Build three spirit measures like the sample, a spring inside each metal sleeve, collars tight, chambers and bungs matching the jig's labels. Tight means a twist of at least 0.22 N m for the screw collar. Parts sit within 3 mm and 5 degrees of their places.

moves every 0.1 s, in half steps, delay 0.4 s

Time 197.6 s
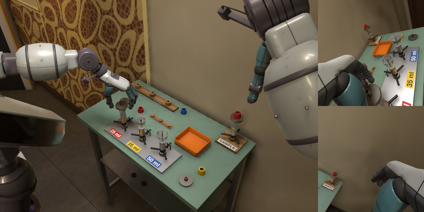C539 R566600391500600501575500566119t521487652i530630654m506630655e579620292 L454699493498600498401498489065t521485654i534400655m509400655e324628455

L503500500503426500500
L503500500503422500500
L503500500504414502500e549492535
L501500502503406503500
L503498503503400503500
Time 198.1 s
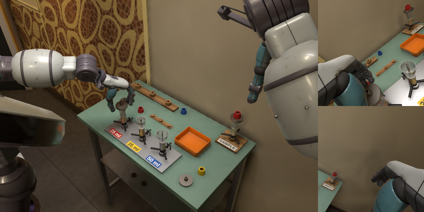C539 R566600391500600500575500566119t521487652i530630654m506630655e579620292 L454699493500600497425498434065t521485654i534400655m509400655e322629453

L500502500501396504500e604492554
L500502500502394506500
L500500500502398506500t500497500i500502500m500503500e615490548
L500502500502412506500t500494500i500506500m500506500
L500498500501434504500i500505500
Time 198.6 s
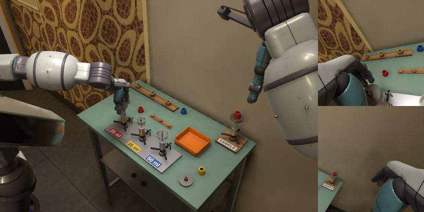C539 R566600391500600500575500566119t521487652i530630654m506630655e579620292 L454700493501600498495498400065t521485654i534400655m509400655e334628460

L502496499501464504500t500495500i500505500m500506500
L499500498t500496500i500506500m500505500
L499500498500498503500t500496500
L500500500t500499500i500501500m500501500
Lt501488498i499504499m500505498
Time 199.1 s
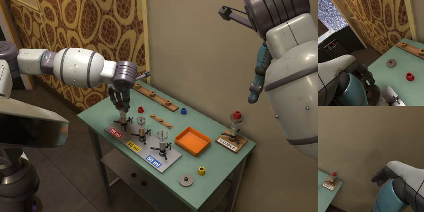C539 R566600391500600500575500566119t521487652i530630654m506630655e580620292 L454700494501600499563499422055t521480654i534405655m509405655e357627470

L500500500500504500500t502478496i499509498m500509497
L500500500500522500500i499510498m500510497
L500500500500544500500t501480496i499511498m500510497
L500498500500572500500t500483497m500509498e431494476
L498498501499594498500t500484497i499509498m500508498
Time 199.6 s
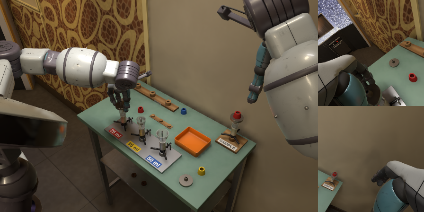C539 R566600391500600501575500566119t521487652i530630654m506630655e580620292 L454700493499600499565500424049t522477654i534408655m509409655e359627471

L497498500497606497500t500486498i499508499
L497500500499608496500t500487498m500507499
L499498498499604496500t500488498i499507499m500506499
L499498498499600496500t500489498i499506499
L499498498499590496500t500490498m500505498
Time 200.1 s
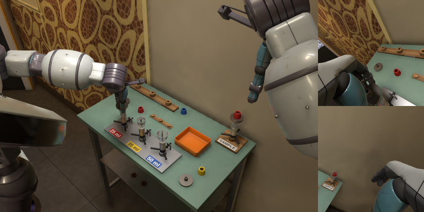C539 R566600391500600501575500566119t521487652i530630654m506630655e580620292 L454700494498600498516499401047t522477653i534408654m509410654e347626467

L499498498499582496500t500491499m500505499
L499498498499578496500i500505500m500504499
L498498501497574497500t500489498i500505499m500505499
L497498503497570497500t500488498
L498498501497568497500t500489498
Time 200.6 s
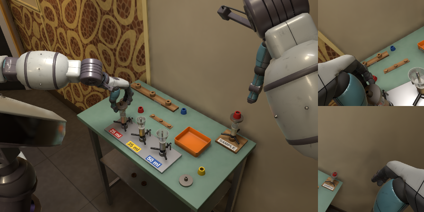C539 R566600391500600501575500566119t521487652i530630654m506630655e580620292 L454700493498600499436498423048t522477653i534409655m509410654e326629455

L498496501499568498500
L500496500497568500500
L500496500497570500500t500487498i499507499e533492524
L500498500497576500500m500506499
L500496503498582501500
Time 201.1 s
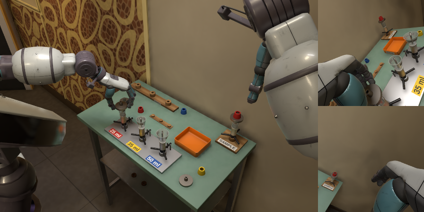C539 R566600391500600501575500566119t521487652i530630654m506630655e580620292 L454700493499600500405499470048t522477653i534408654m509410654e321629453

L498500501498588501500e571494542
L503498503498598501500
L503496503500604503500
L501498502498608504500e609494547
L501498502498608504500t500488498i499506499
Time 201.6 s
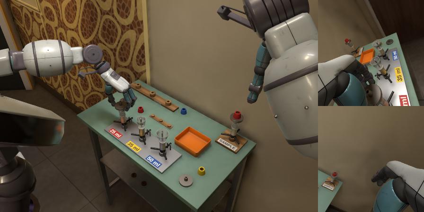C539 R566600391500600500575500566119t521487652i530630654m506630655e579620292 L453699493500600500408500540048t521477653i534409654m509410655e330628458

L503498500498608504500e610488536
L503498500501608504500
L503496500501608504500
L502498499501600504500t500494499i500503500m500503499e572494515
L502498499501582504500t500499500i500501500m500501500
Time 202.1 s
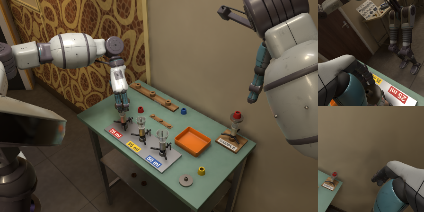C539 R566600391500600500575500566119t521487652i530630654m506630655e579620292 L454699494501600499475501597048t521477653i534408654m509410655e353627468

L500498500501556504500t500501500i500499500m500499500
L500498500503528503500
L500498500501510502500t500501500i500499500m500499500
Li500499500m500498500
Lt500504500i500495500m500495500
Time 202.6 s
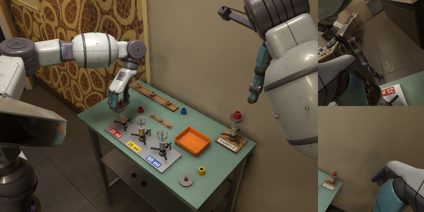C539 R566600391500600500575500566119t521487652i530630654m506630655e580620292 L454700494500600499553501584050t522478653i534408655m509410655e372626473

Lt500506500i500493500m500491500
L500500500500498500500t500505500
L500500500500480500500t500502500
L498500501500458500500e482498497
L498502501500430500500
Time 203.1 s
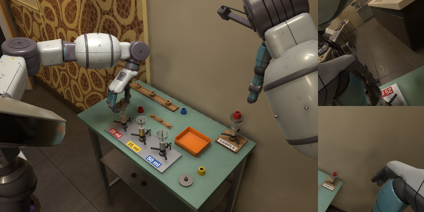C539 R566600391500600501575500566119t521487652i530630654m506630655e579620292 L454699494500600499560501580056t522481653i534404655m509405655e374626474

L498500501500410500500
L496502501500396500500e419504481
L497498500500394497500
L497498500500392497500
L499498498500392497500
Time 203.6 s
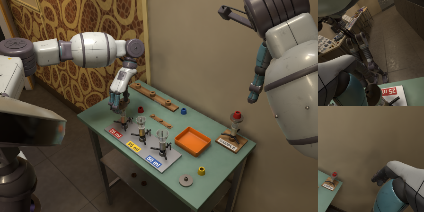C539 R566600391500600501575500566119t521487652i530630654m506630655e579620292 L454699494499600499529501596065t522485653i534400655m509399655e371626473

L499498498500392497500
L499500498502394496500
L499500498501400494500
L497498497501406494500
L499498498502412496500
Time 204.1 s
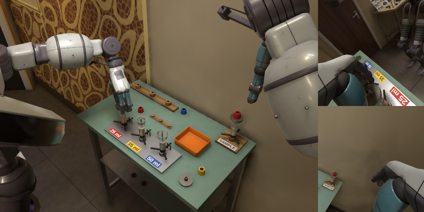C539 R566600391500600501575500566119t521487652i530630654m506630655e579620292 L454699493497600500441499581065t522485653i534400655m509399655e349627467

L500500497502420496500
L502500499500428497500
L502500499500430497500
L503500500502430499500
L500500500503432497500
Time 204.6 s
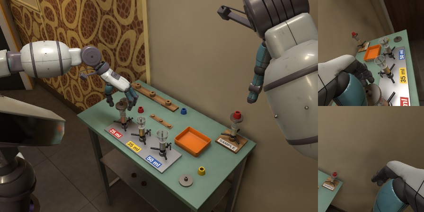C539 R566600391500600501575500566119t521487652i530630654m506630655e579620292 L454699493498600499401498511065t522484653i534400655m509399655e328628457

L500500500503432497500
L500500500502428499500
L503500500501426502500
L504498502501420502500e537494526
L503500500503412503500
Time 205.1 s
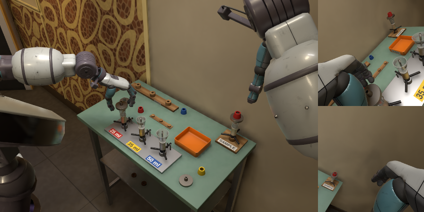C539 R566600391500600500575500566119t521487652i530630654m506630655e579620292 L454700493500600498412499453065t522484653i534400655m509399655e321629453

L501498502503404503500e571490545
L500504500503398503500
L501500502504394505500e606486555
L501500502502394506500
L501498502502400506500
